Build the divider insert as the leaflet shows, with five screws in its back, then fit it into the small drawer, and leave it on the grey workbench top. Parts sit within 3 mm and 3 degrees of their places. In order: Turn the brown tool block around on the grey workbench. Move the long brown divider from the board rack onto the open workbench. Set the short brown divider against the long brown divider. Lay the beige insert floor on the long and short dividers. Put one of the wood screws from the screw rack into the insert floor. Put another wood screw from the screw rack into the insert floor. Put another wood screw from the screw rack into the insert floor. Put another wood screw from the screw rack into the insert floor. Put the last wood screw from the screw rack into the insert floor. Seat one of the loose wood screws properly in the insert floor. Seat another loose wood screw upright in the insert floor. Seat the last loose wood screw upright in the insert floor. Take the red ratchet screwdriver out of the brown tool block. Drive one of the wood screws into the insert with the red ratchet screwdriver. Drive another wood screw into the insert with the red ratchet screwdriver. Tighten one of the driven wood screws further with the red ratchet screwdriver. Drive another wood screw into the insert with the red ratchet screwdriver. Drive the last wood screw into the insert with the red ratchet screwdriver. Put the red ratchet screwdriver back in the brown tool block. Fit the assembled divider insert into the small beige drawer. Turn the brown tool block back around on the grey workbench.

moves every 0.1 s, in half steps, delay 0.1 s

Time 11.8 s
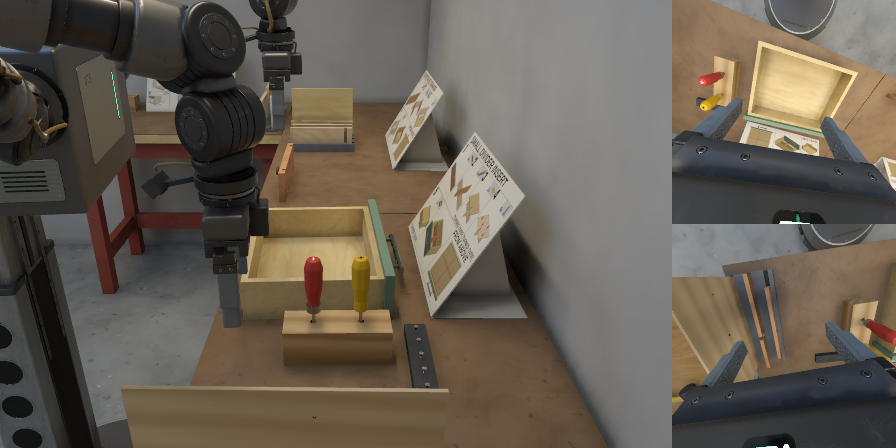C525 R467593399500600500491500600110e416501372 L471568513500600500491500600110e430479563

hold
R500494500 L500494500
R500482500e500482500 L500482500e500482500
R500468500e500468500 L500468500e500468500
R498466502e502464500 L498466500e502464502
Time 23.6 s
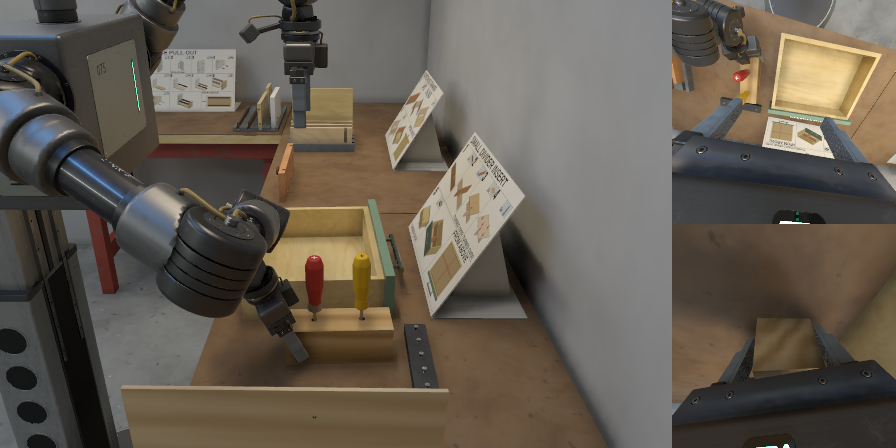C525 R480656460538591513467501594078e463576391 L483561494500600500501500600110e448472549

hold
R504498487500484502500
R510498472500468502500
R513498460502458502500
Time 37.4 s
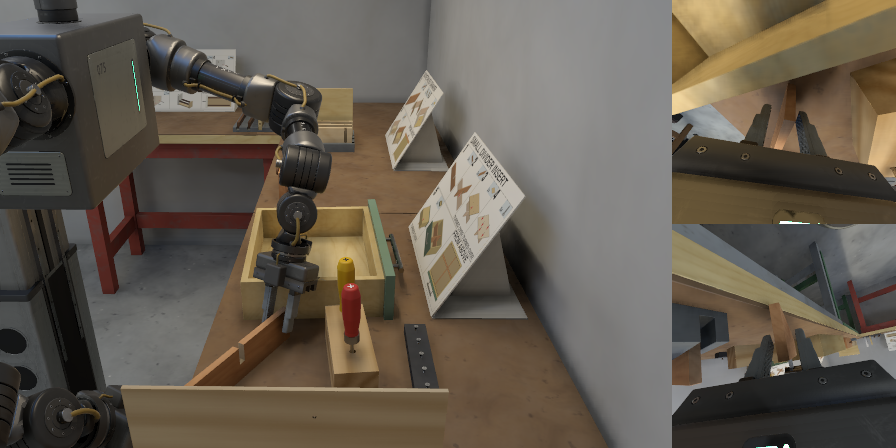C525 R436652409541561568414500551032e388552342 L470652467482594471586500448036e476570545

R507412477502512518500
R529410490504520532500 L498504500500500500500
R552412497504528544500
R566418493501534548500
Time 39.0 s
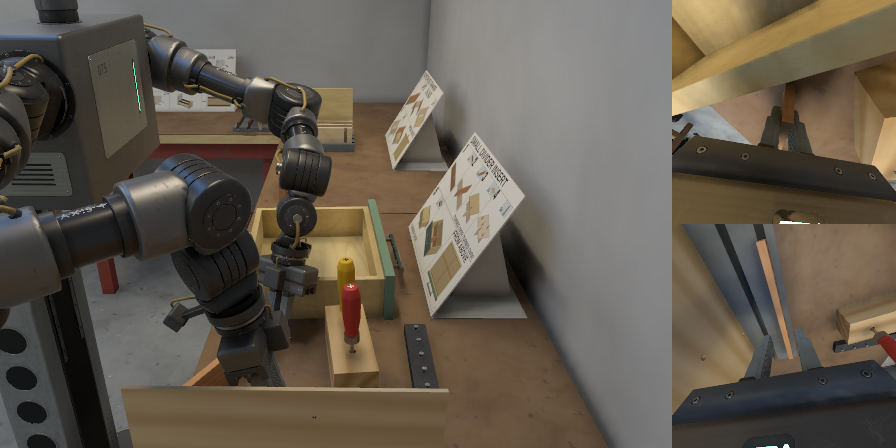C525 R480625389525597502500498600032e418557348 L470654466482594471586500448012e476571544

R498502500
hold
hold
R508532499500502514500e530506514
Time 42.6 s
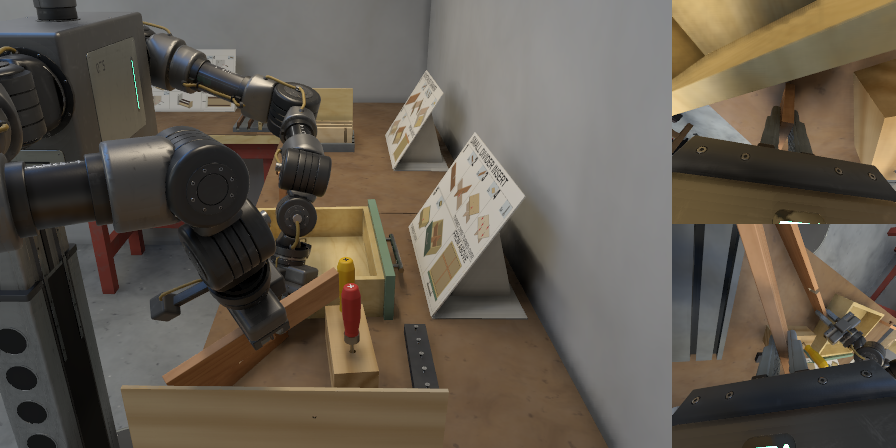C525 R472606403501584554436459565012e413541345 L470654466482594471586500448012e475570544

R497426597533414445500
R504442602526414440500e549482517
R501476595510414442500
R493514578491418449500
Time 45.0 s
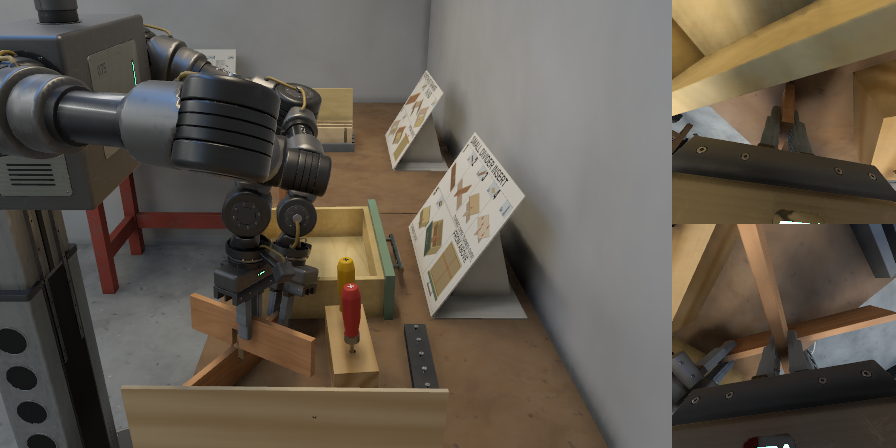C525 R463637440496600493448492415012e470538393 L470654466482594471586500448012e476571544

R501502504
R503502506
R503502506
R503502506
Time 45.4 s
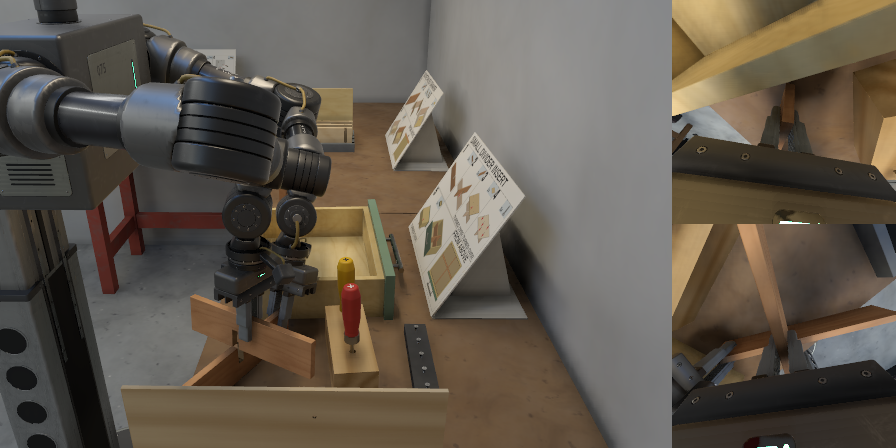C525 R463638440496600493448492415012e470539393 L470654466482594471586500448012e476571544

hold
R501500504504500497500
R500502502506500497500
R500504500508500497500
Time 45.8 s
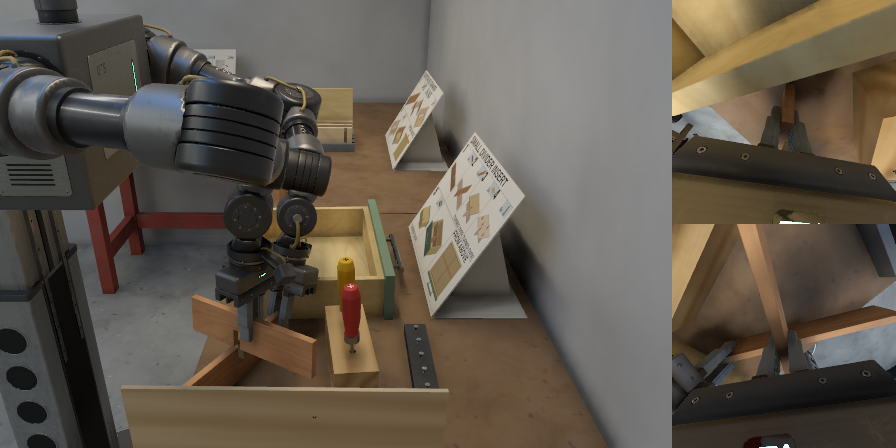C525 R463638441496600493448492415012e470539393 L470654467482594471586500448012e476571545

R500502500506500497500
R500502500
R500500502502500498500
hold
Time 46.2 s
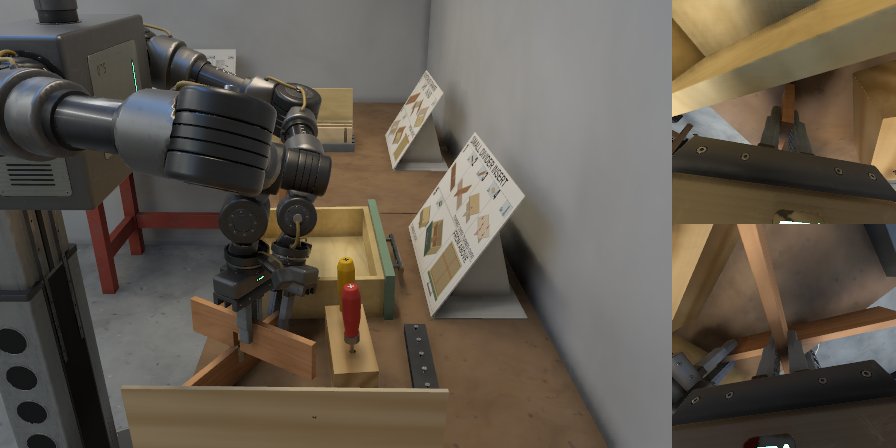C525 R463639441498600497448496414012e469541390 L470654467482594471586500448012e476571544

hold
R498510500506502499500
R498520498510502501500
R497530496511502505500
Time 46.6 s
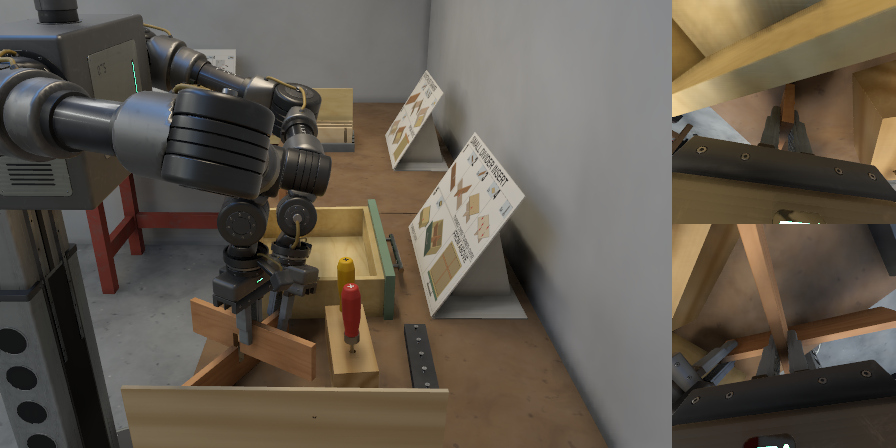C525 R463641441498600500448499415012e467543387 L470654467482594471586500448012e476571544

R499530496509500507500
R502526498505500507500
R502518500503500506500
R498510502
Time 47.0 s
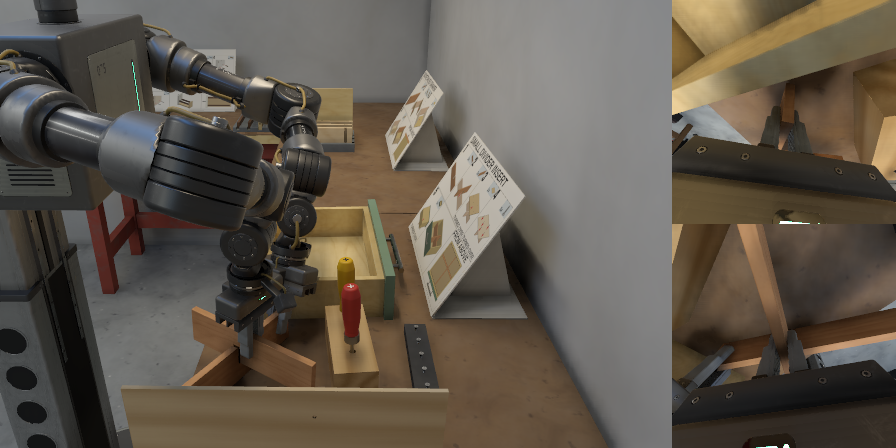C525 R463646440494600504448500415012e465547384 L470654466482594471586500448012e476571544

R496504503
R494502503
R492502503
R492502503
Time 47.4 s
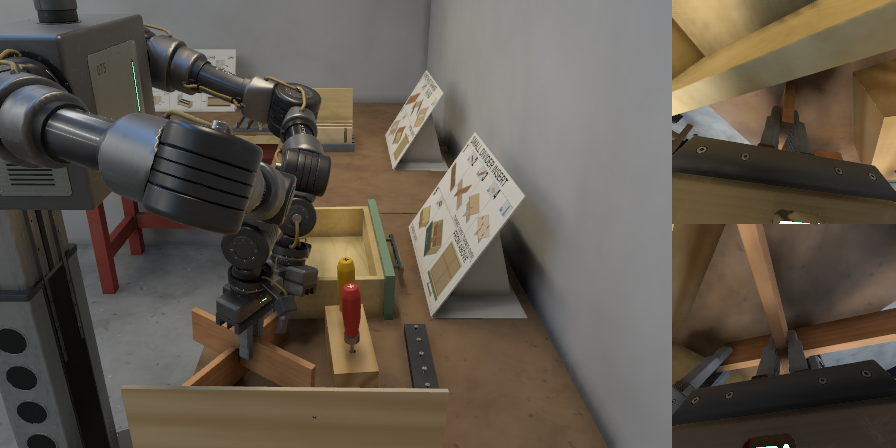C525 R462646440493600505448500415012e465548384 L470654466482594471585500448012e476571544

R493500505
R491498505
R491498505
R491496505500500498500
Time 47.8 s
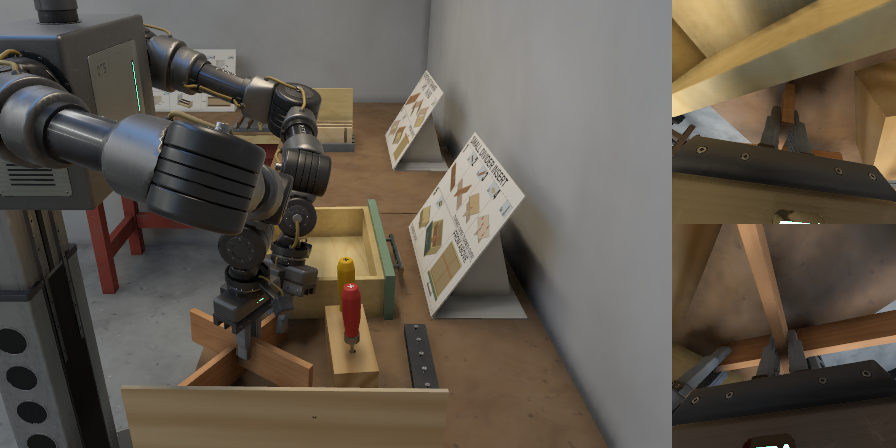C525 R461647441494600504448500415012e466548385 L470654467482594472585501447012e476571544

R493496505497500494500
R495498505497498492500
R497500505495498493500
R496502503497500496500
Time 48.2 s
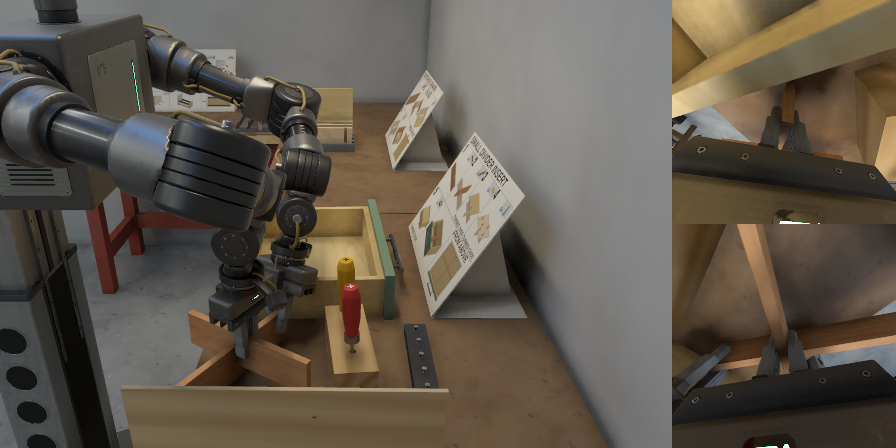C525 R461647441499600502448501415012e467548387 L469654467481594472584501446012e476570544

R498504500
R498506500
hold
hold
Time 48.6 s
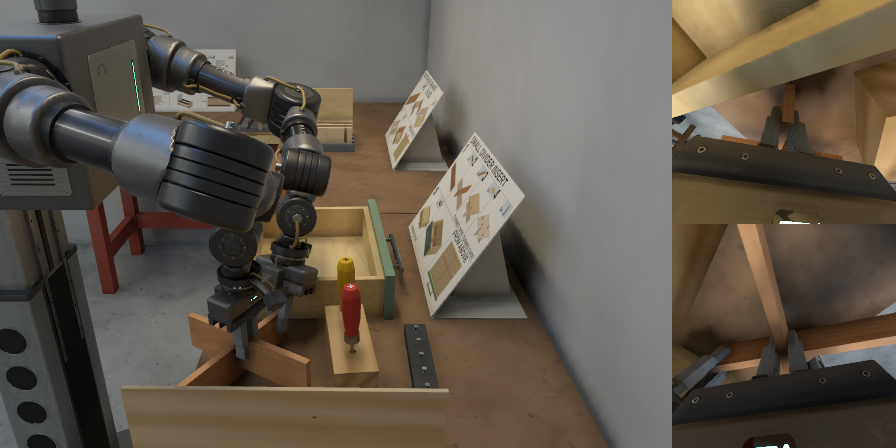C525 R461647441501600501448501415012e467549388 L470654467481594472585501447012e476571544

hold
R500508502e501502508
R502518500
R502526500500500500500
R502526500
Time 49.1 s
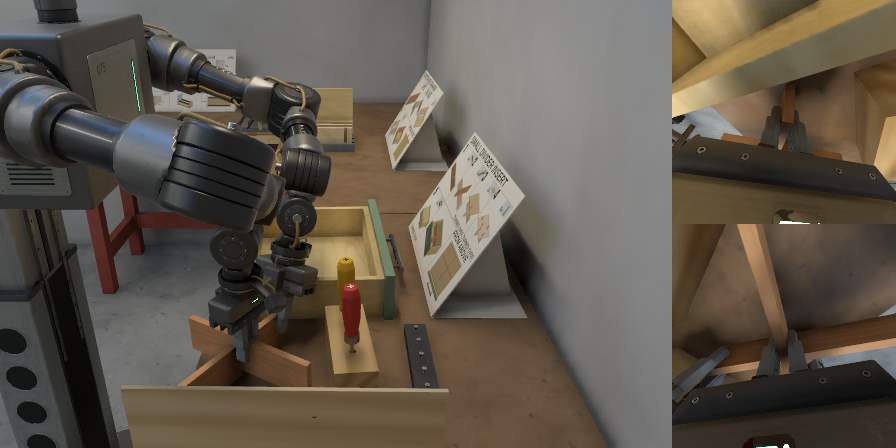C525 R461650441500600500448501415012e467551388 L470654467482594472585501447012e475570544

R500520500
R500512502
hold
hold
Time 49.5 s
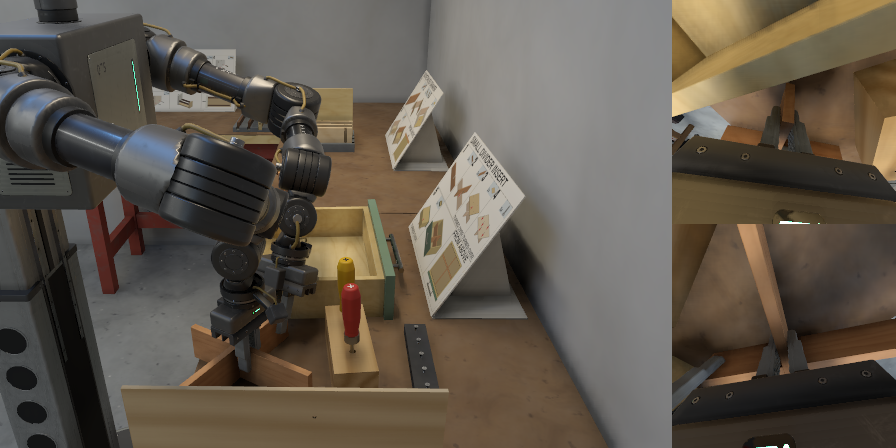C525 R462653441501600500448501415012e467553389 L470654467482594472585500448012e475570544

hold
R498500502500500500520
hold
hold
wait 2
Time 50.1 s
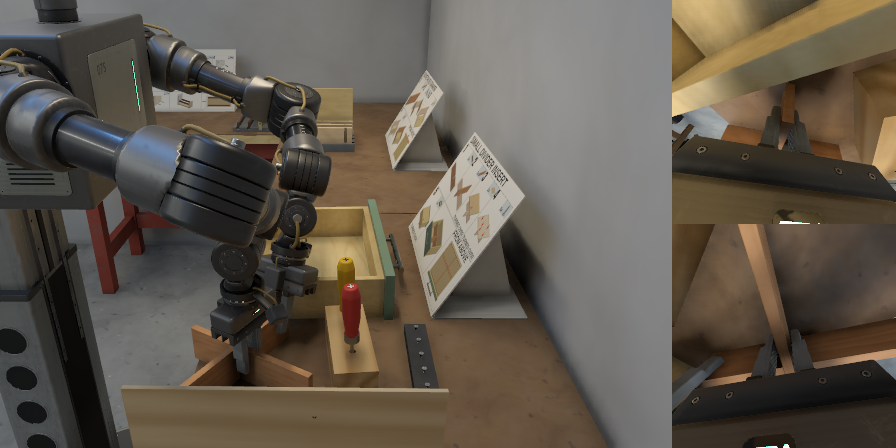C525 R461654441501600500448500415028e468554389 L470654466482594471585500448012e475571544

hold
R500484498
R500452498
R499426492504498499500
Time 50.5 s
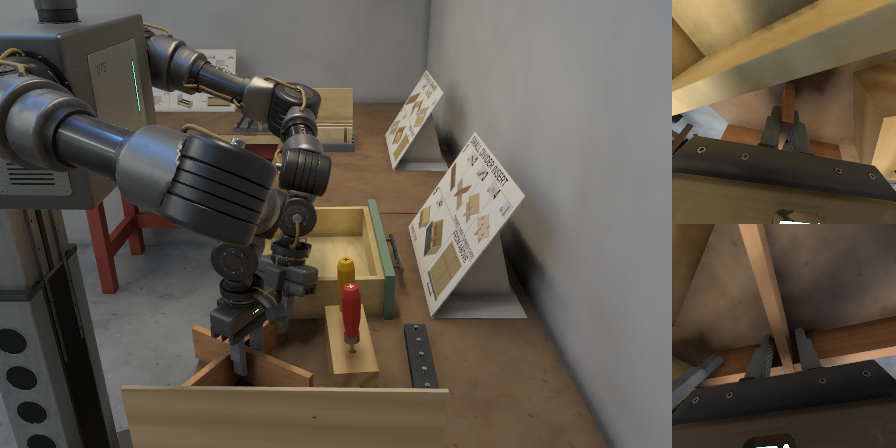C525 R461653441501600500448500415032e468553389 L470654466482594471586500448012e475571544

R497414478512494498500
R496416454524488497500e413432383
R494420430536484495500e355450340
R494422414546480494500e302472326 L500494498
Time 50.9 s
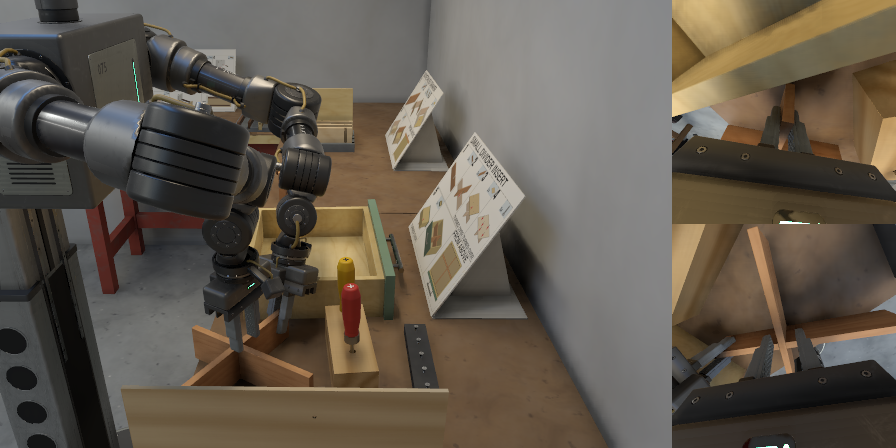C525 R461637437502600508451508413032e460541377 L470654467482594471586500448012e475571544

R495418406549480491500 L500476498
R497410404553478491500 L498458500496498501500
R493406406553478491500 L494444503488494504500
R488404413557478488508 L493440511478490505500e516492570
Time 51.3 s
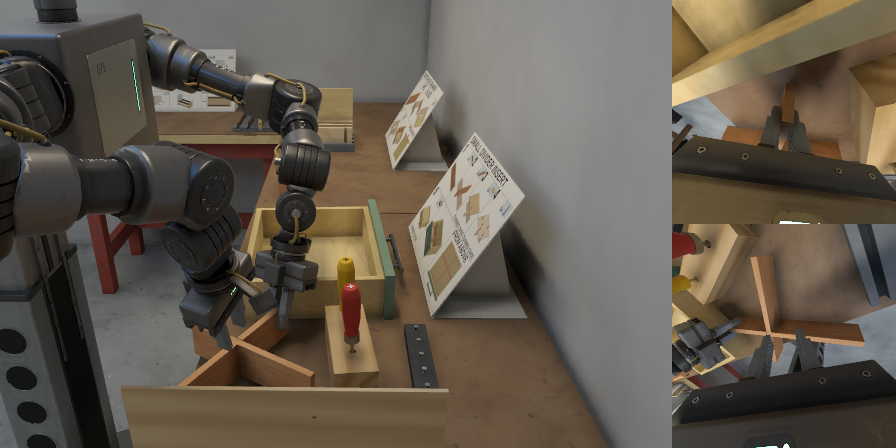C525 R460621419504592540465538415032e419538347 L470650466483594472586500449012e476568545

R489400435565480485500 L486438518467484507500e513510605
R492396459572482484500 L479438523457480510500
R498388486578486481500 L475438522451478511500
R502382500584490480500 L479436521449476511500
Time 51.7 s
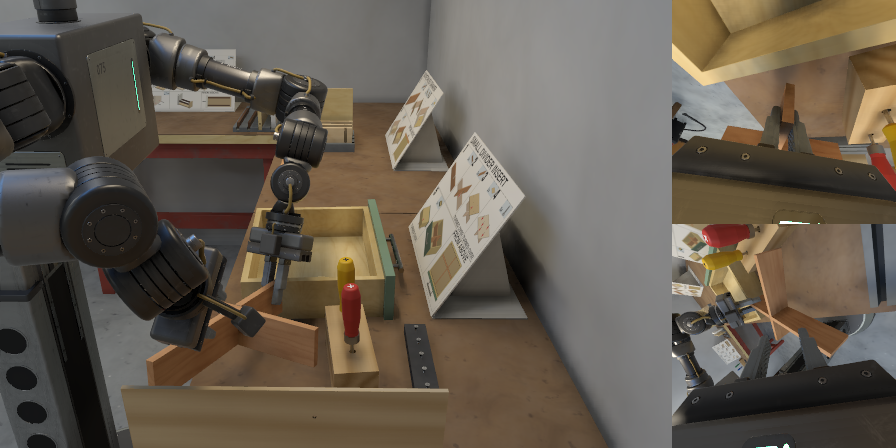C525 R458601405504566575481574435040e393544341 L467638469484587452591494459012e478570563

R499386506582492481500 L477438521451476511500
R494398503574492484500 L476440519451478511500
R492422499557492486500 L476442515447482511500
R493448507539494491500 L477444511445486512500
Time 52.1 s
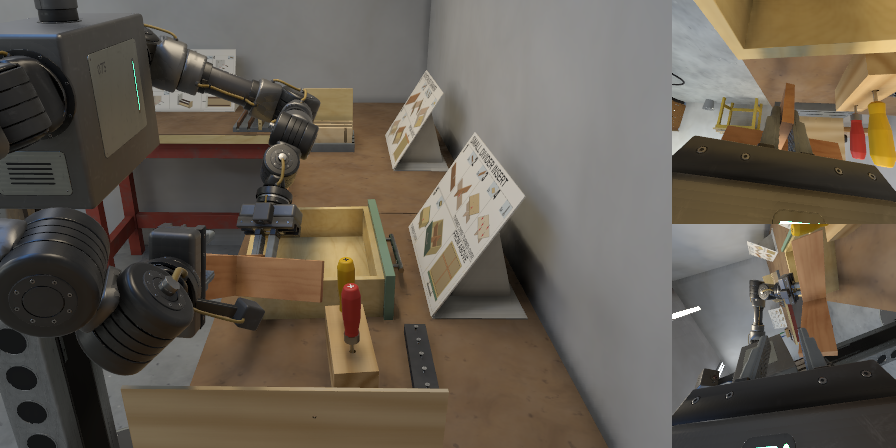C525 R458579406504518598496598482040e384547341 L463626473489565425597490477012e471582587

R498474545 L479446509445490512500
R503492580508500501500 L481448507445492512500e427568557
R503498596 L480448505443494512500
R502500599502500502500 L482448504443494512500
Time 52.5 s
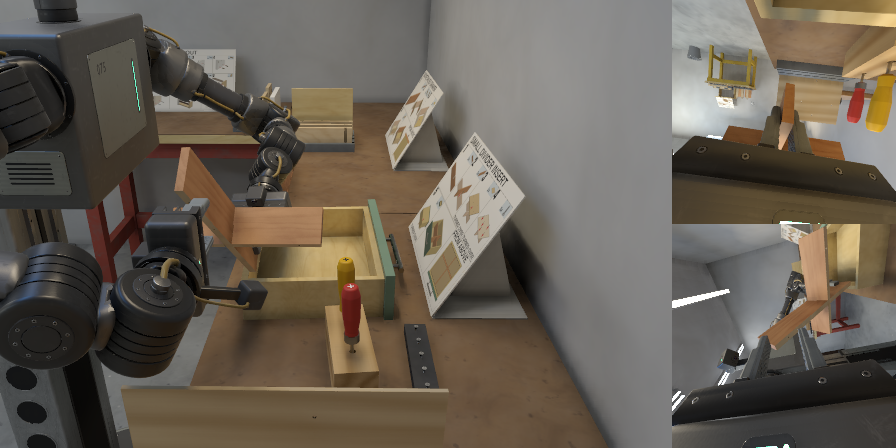C525 R457572413502501600501600499040e384548341 L459615475492532406599491488012e457597603

R500500599 L482448504443494512500
R502502599 L483448506445494512500
R502500601 L483452508449494511500
R502500601 L485456508455494510500
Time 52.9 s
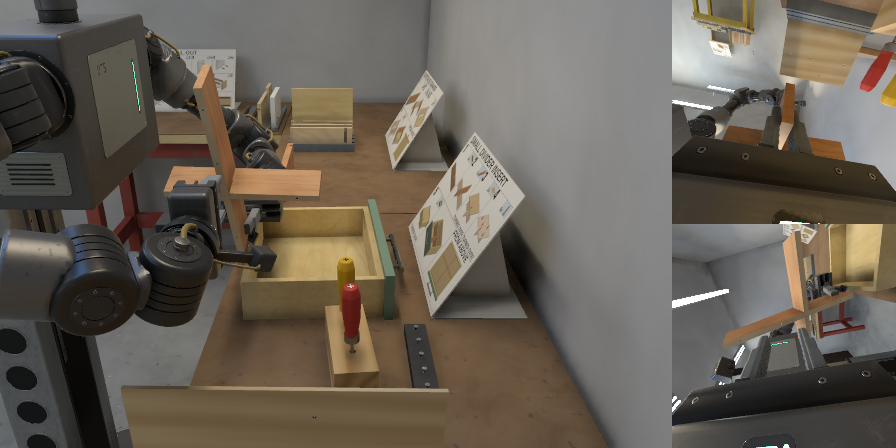C525 R457571432502499600501600501040e392546341 L455605476494493400600496495012e442610607

R503500596 L487468506465496507500
R504502588 L490480503476498503500
R503504568
R500504546
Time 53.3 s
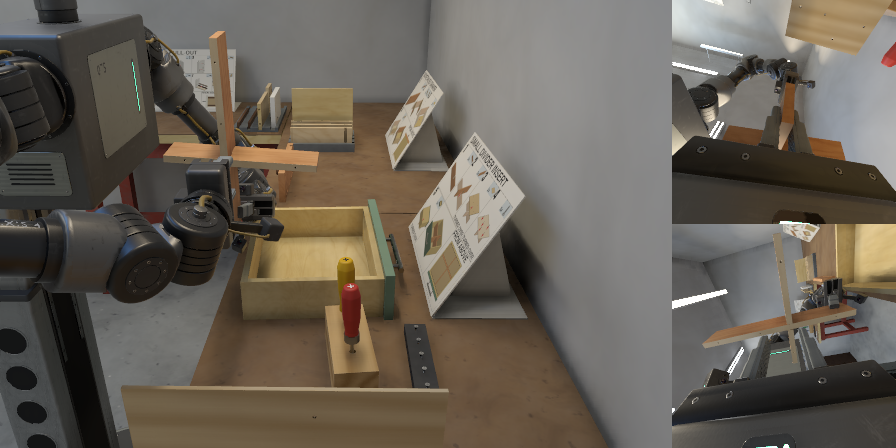C525 R458571451501499600501600501040e406545343 L453598478498468405600500498012e432618604

R499504524
R499502508 L498498500498500500500
hold
hold
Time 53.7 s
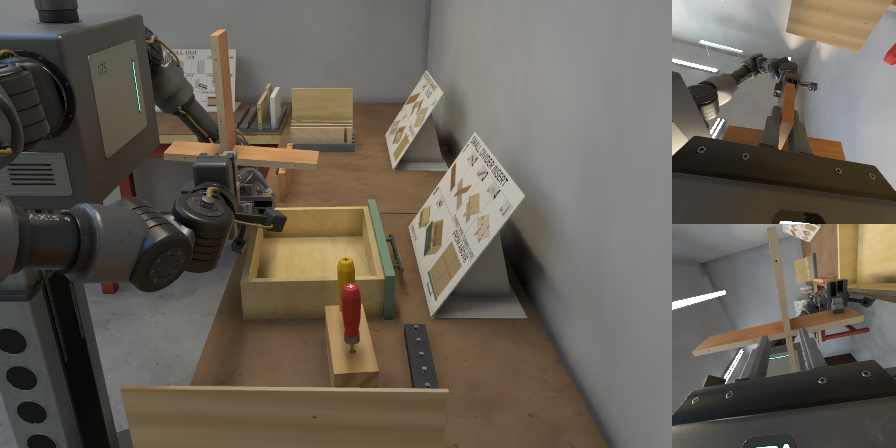C525 R458572457502499600500600501040e412545345 L453598478498466406600500498012e432618604

R501500506
R502502528
R503504554
R505504566500500502500
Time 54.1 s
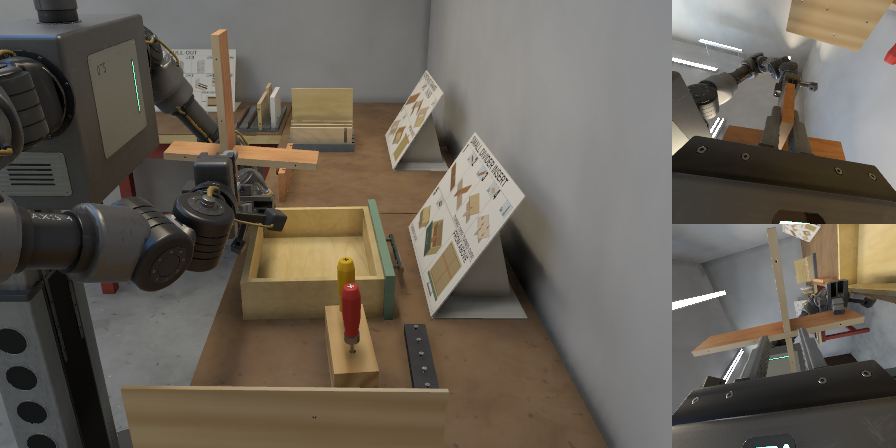C525 R458572459502499600500600501040e414545345 L453598477499466406600501498012e432618604

R505504564
R504502558
R501498550
R502498542
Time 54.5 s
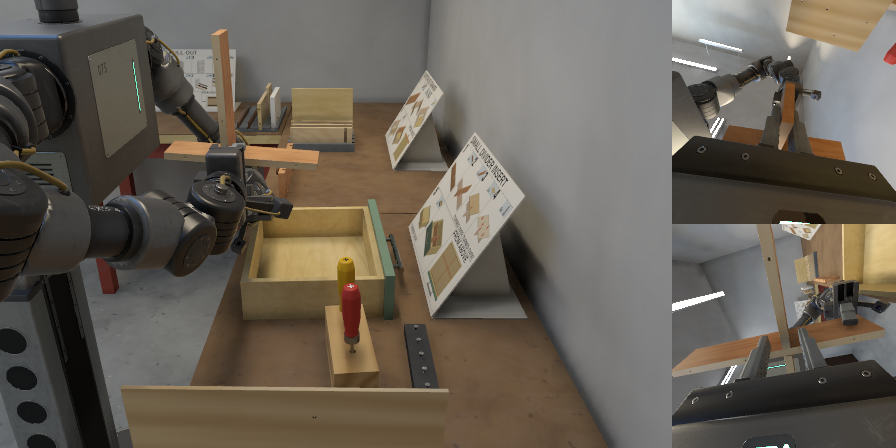C525 R459572471502499600499600501040e427546351 L453598478499466406600501498012e432618604

R501498534
R501500524
R500500514
R499500508
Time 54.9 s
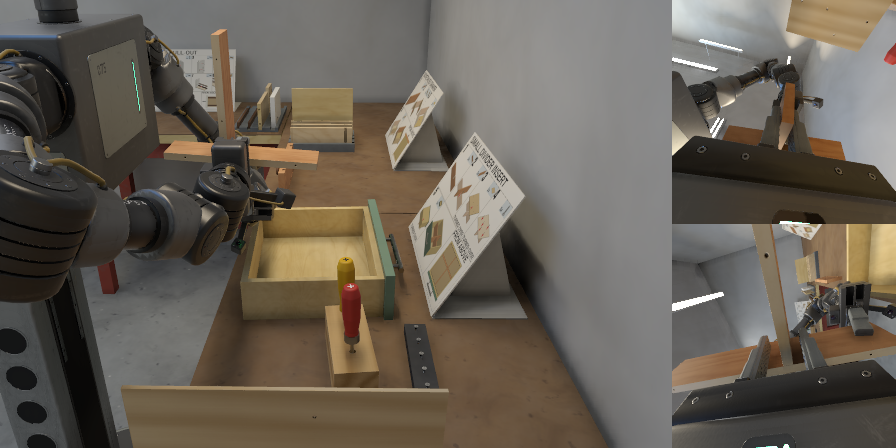C525 R460572478502499600499600501040e434547355 L453598478499466406600501498012e432618604

R498500502
hold
R500500500502500500460
hold
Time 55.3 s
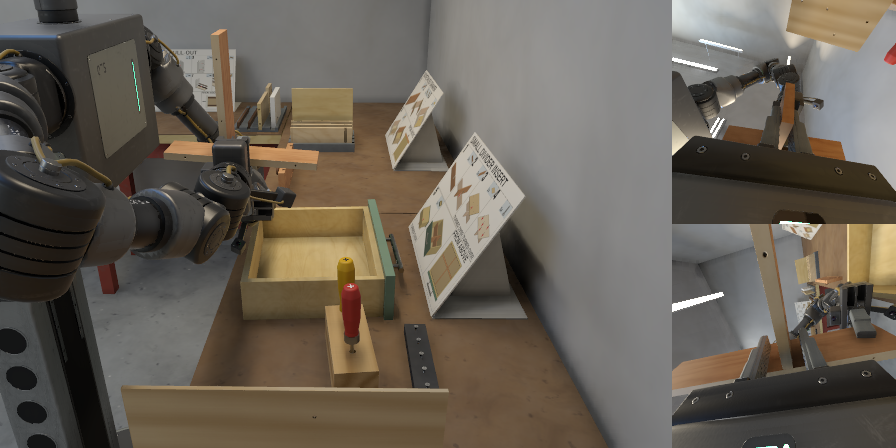C525 R460572479502499600499600501040e435547355 L453598478499466406600501498012e432618604

R500500500500500500500
hold
hold
hold
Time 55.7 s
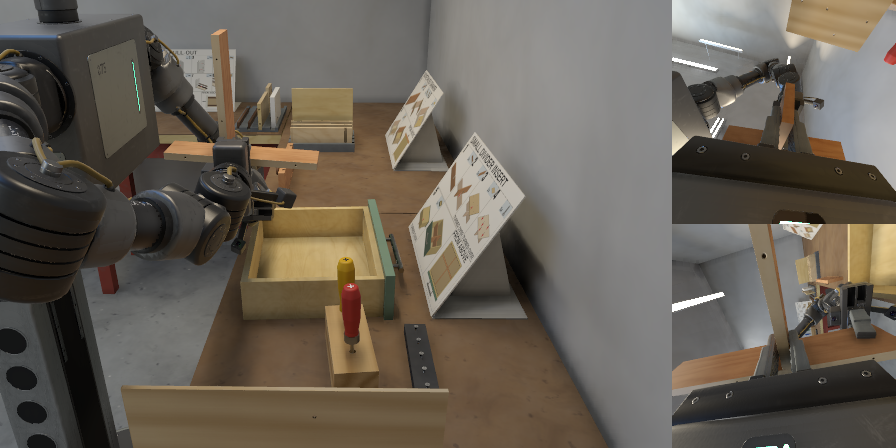C525 R460572479502499600499600501012e435548355 L453598478499466406600501498012e432618604

hold
hold
L500500500500500500528
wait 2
L498500500
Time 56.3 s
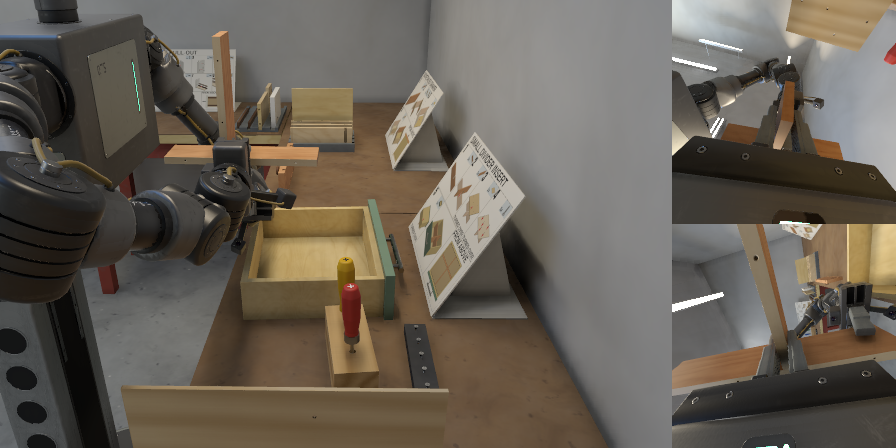C525 R460573479502499600499600501012e435548355 L453598478499466406600501498027e432618604

hold
hold
L500500514
L500498540
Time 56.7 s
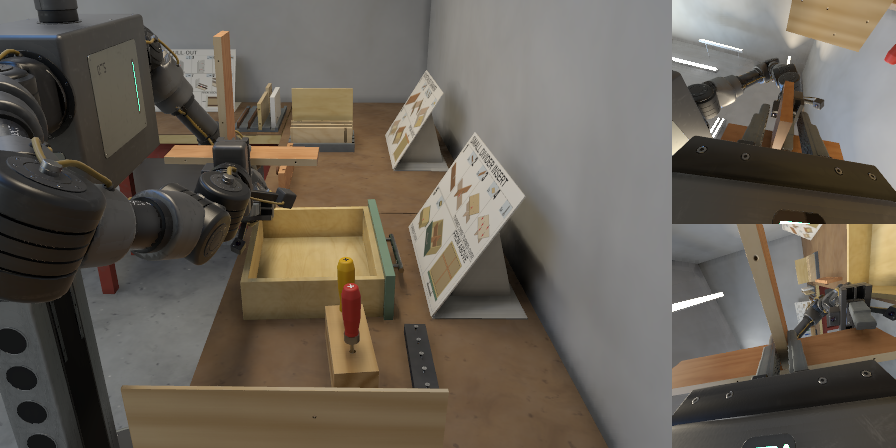C525 R460573479502499600500600501012e435548355 L453598478499466406600501498040e432618604

L499494567
R498498502 L501492579e484464571
R498502488492500501500 L502486585
R500510460478500501500 L500480589
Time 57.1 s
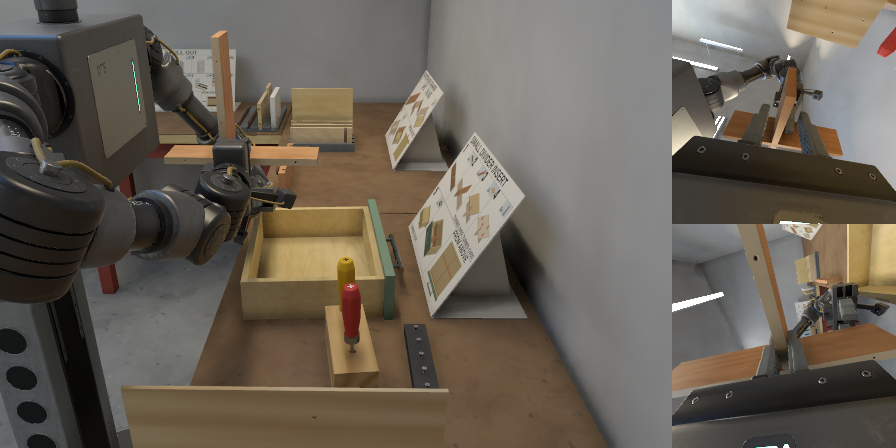C525 R460572479502499600500600501012e435547355 L453597489499466406600501499040e429614614

R501520437466500501500 L498480589501502496540
R501528431460500500500 L497484583507506489540
R497540438453498498500e457454484 L497496563517516473540
R499552446447498499500 L499510538530526455540
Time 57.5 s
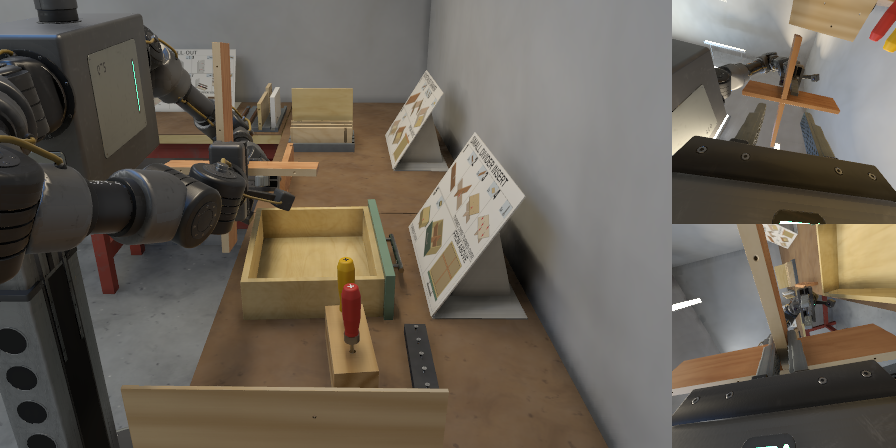C525 R460576469502519598499598481012e425541350 L452594506496468405600498497057e424604629

R497560450443498500500 L502522512542532440539
R495564448441498500500 L503526494551534428500
R492562443441496498500 L504524483556534422500
R492560441439496498500 L510520483559532419500e619388457
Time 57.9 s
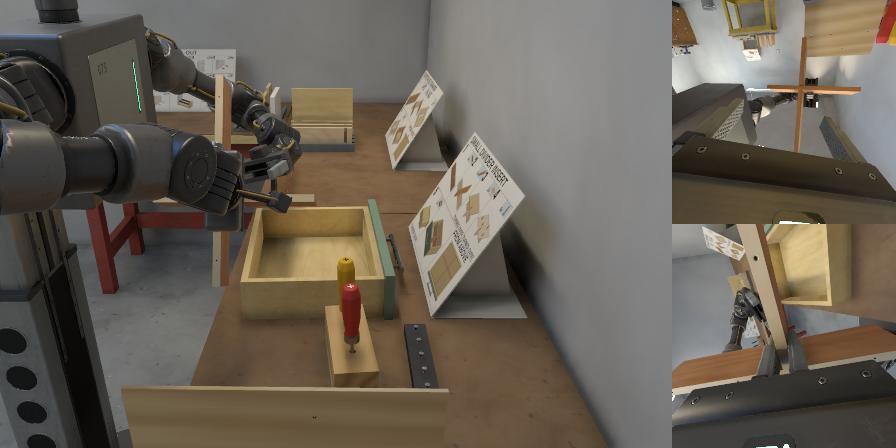C525 R459589457501558582501582442012e423531350 L453598510469505405587461470110e444583631

R493560438439496498500 L516516486559530417500
R494560440439498498500e553460535 L521514491557528415500
R494558442441498498500e563462544 L522512497553526416500
R494556444443498498500e572458557 L522512501551524414500
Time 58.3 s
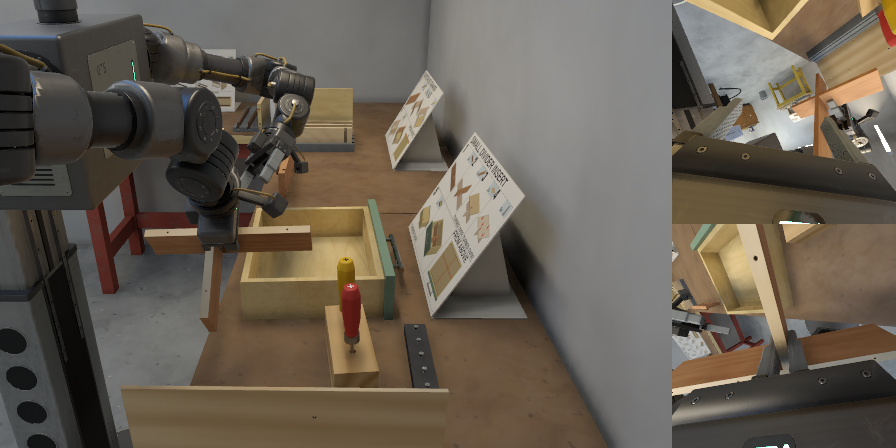C525 R458600447500583556503556417012e430524354 L455601507468552421554441440110e460566623

R497558450447496499500 L521510505549522414500
R500568460449498499500 L521508505545522417500
R504576469456498500500 L519504503537518432500e548396380
R509582477464500501500e587536577 L514502502526514452500e529410403
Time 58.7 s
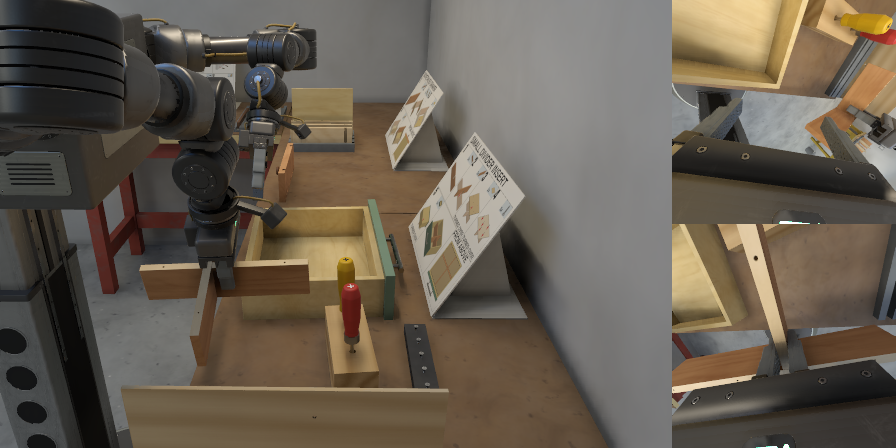C525 R457612437501597522505522403012e446518367 L460603508499585447508447415110e475545604

R514582482472500502500e570560557 L508500503516508471500e514434438
R514582486480500501500e552568541 Le506464469
R511582492490500499500e531576522
R510582497e512586500
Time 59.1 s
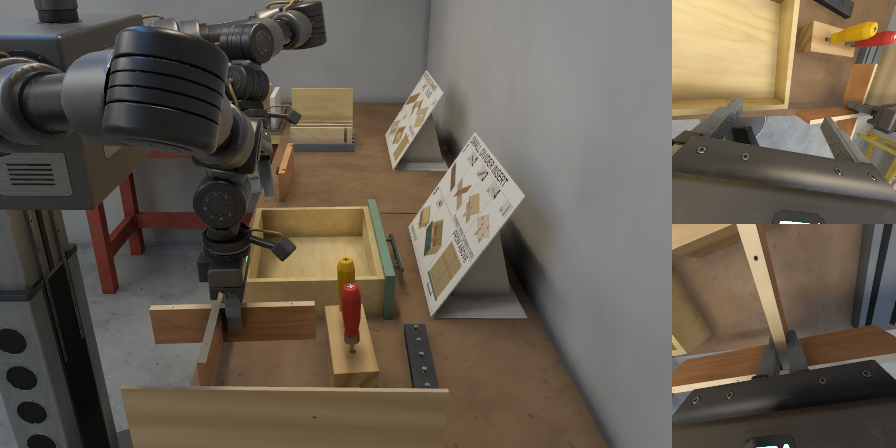C525 R459629433500600502505502400012e461528380 L462603508517589458491459409110e478531590

R506578499e505584495
R504570497
R502556500
R500542500500500500500
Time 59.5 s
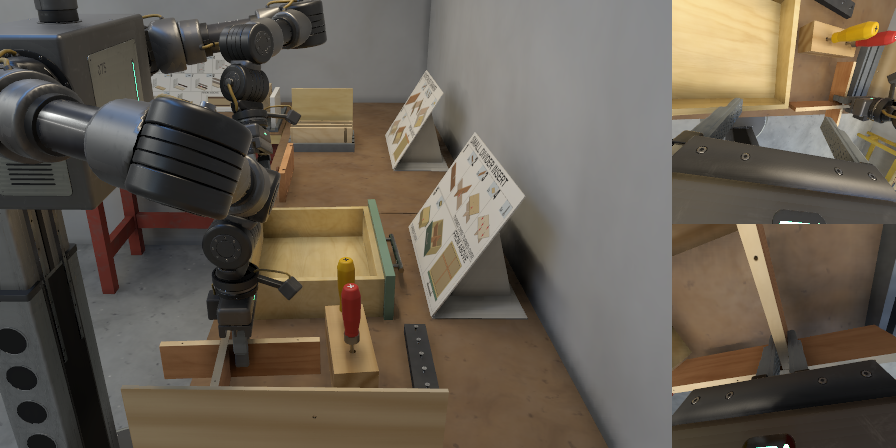C525 R461645432500600500505500400012e463544381 L462603508516589458491459409110e478531590

R500528502
R500522502
R500516500
hold
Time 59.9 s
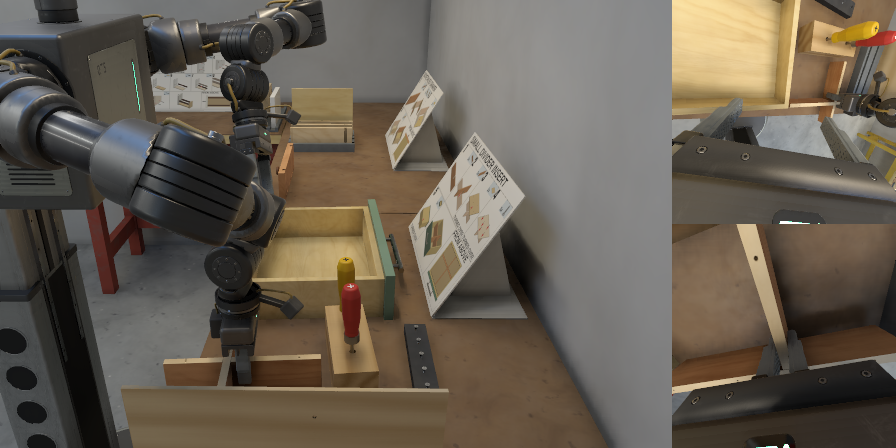C525 R461652432500600499505499400012e463550381 L462603508516589458491459409110e478531590

hold
hold
hold
hold
hold
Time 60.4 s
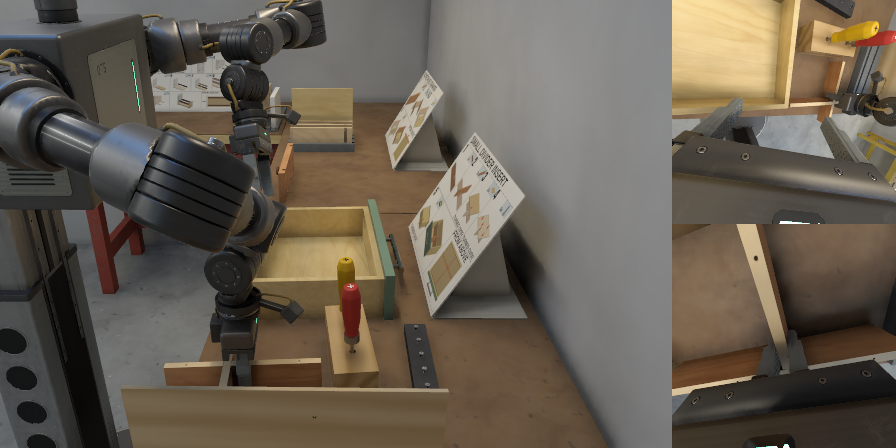C525 R461654432500600500505500400012e463551381 L462603508516589458491459409110e478531590

R500496502
hold
hold
hold
R500496500500500500518
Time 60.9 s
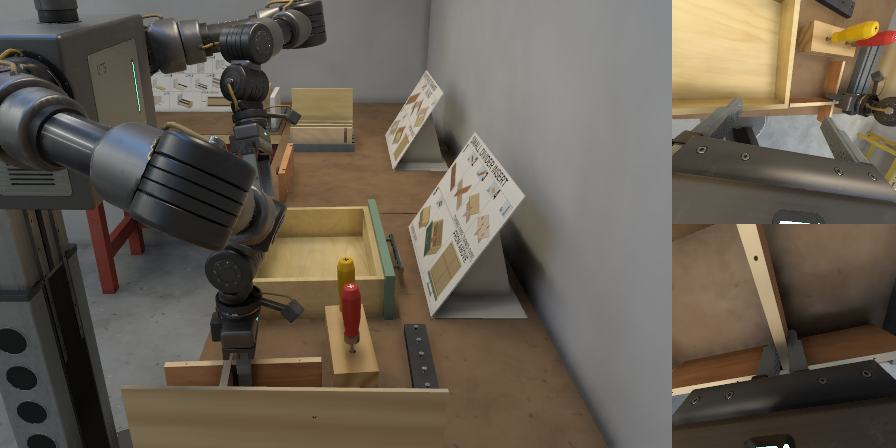C525 R462653432500600500505500400012e463550381 L462603508516589458491459409110e478531590

hold
hold
hold
hold
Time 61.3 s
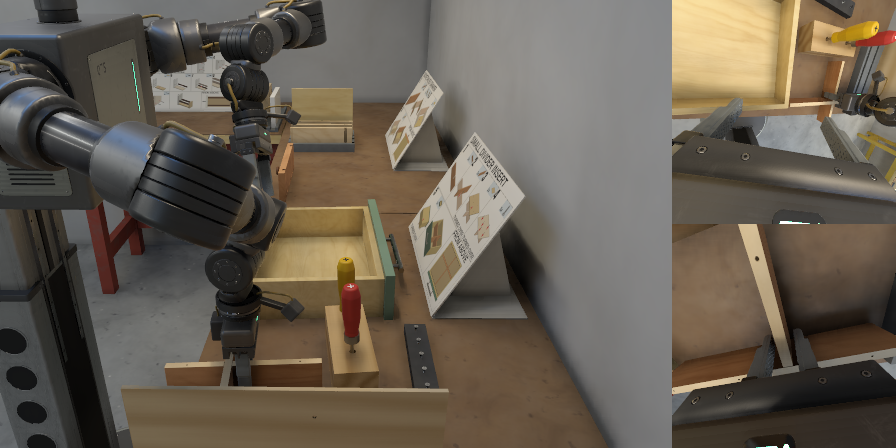C525 R462653432500600500505500400030e463550381 L462603508516589458491459409110e478531590

hold
R500496500
R500476502
R500450502
R505430495500500502500
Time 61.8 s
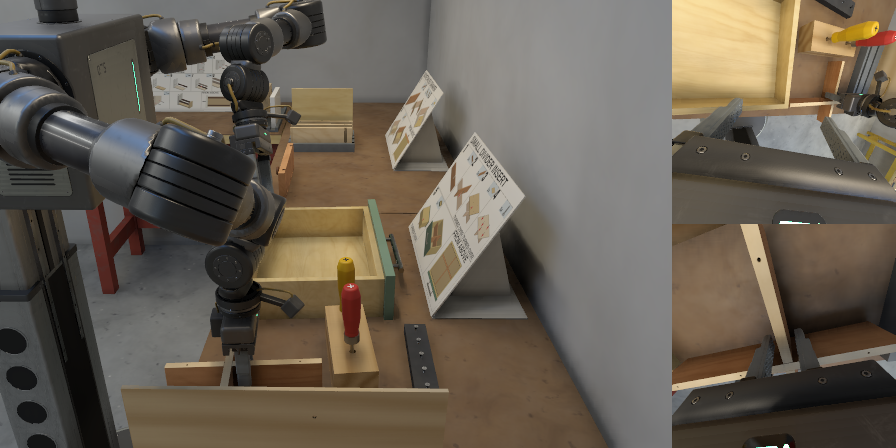C525 R462650432500600500505500400030e463549381 L462603508516589458491459409110e478531590

R514422486501498504500e485432482
R533416477503496506500e474428471
R550412471505494505500e468424470 L499500492
R562412467505494505500e466434472 L500500456
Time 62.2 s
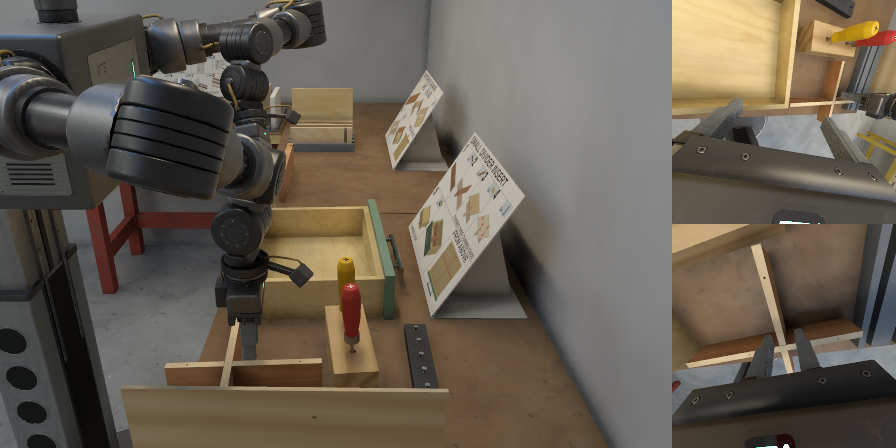C525 R466634429498600501507501400030e460536378 L462603508516589458491459409110e478531590

R564412465505496503500e466438476 L501500417
R552414465501504494500 L499500393
R535418459500510482500 L497498389
R516430441497514476500 L493498390
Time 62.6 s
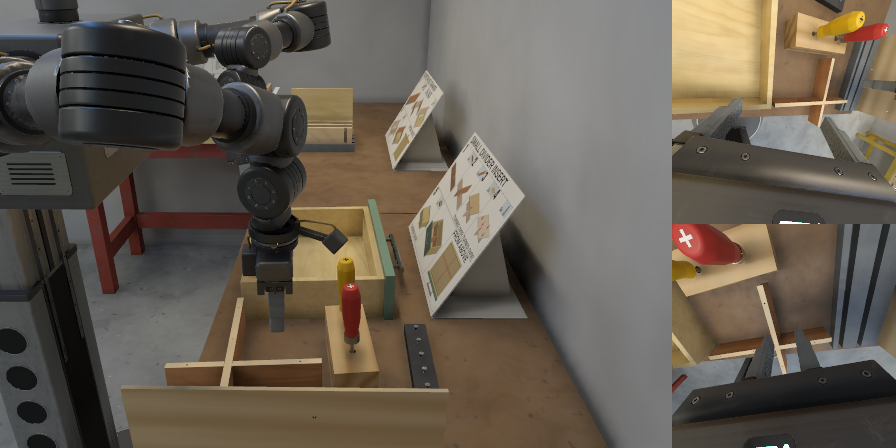C525 R478615421502600503506503400030e450522370 L462603489516590459491459409110e481531569

R507440420497514478500 L491496390
R502454399498508484500 L493496390
R502462385499504490500 L497496389
R502466381499502494500e403514439 L499498393
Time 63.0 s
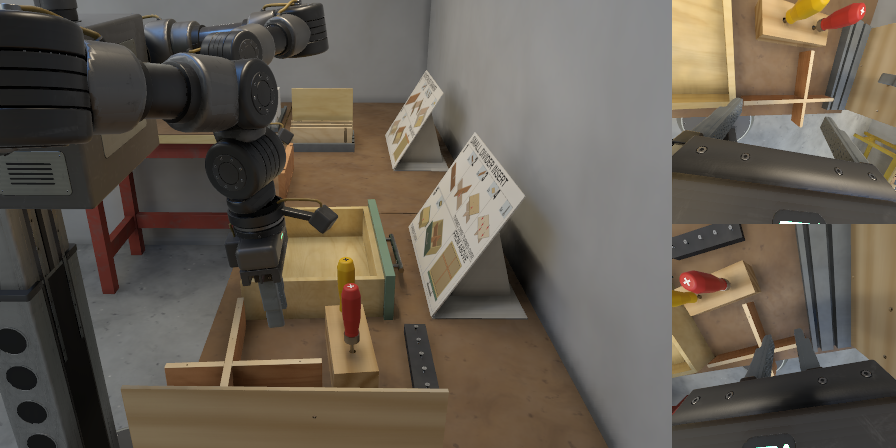C525 R479605406513599502500502400030e438520360 L461603471516590459491459409110e480531553

R502466383499502494500e411516452 L500500401
R500464387499500494500e416516459 L500502425498498498500
R498464387499500494500 L497502452
R501466389499500494500 L499500478
